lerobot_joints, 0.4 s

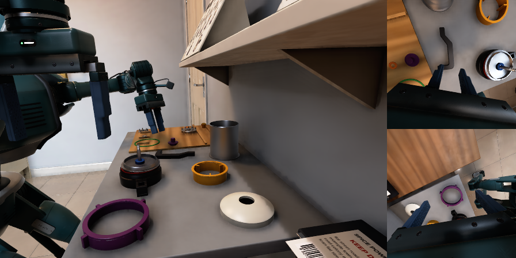R joints 152 78 -120 110 -67 115 136, 331 -394 219, 0 0 -100, -98 21 0, 110. L joints 95 32 -82 107 -91 84 -134, 453 49 102, 19 -21 -96, -51 -86 9, 37. Torso joints 270. Base. Camera 466 -706 286, 14 96 -25, 99 -16 -4
{"right_j1.pos": 152.1, "right_j2.pos": 77.8, "right_j3.pos": -119.9, "right_j4.pos": 109.7, "right_j5.pos": -67.2, "right_j6.pos": 115.0, "right_j7.pos": 135.7, "right_grip.pos": 100, "left_j1.pos": 94.8, "left_j2.pos": 31.8, "left_j3.pos": -81.7, "left_j4.pos": 106.9, "left_j5.pos": -90.6, "left_j6.pos": 84.4, "left_j7.pos": -134.2, "left_grip.pos": 34, "t1.pos": 270.4, "forward.pos": 0.0, "left.pos": 0.0, "turn_left.pos": 0.0}

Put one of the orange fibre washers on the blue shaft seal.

{"right_j1.pos": 152.0, "right_j2.pos": 77.8, "right_j3.pos": -119.9, "right_j4.pos": 109.7, "right_j5.pos": -67.2, "right_j6.pos": 115.0, "right_j7.pos": 135.7, "right_grip.pos": 100, "left_j1.pos": 94.1, "left_j2.pos": 39.7, "left_j3.pos": -83.4, "left_j4.pos": 99.5, "left_j5.pos": -88.1, "left_j6.pos": 90.9, "left_j7.pos": -134.7, "left_grip.pos": 34, "t1.pos": 270.4, "forward.pos": 0.0, "left.pos": 0.0, "turn_left.pos": 0.0}
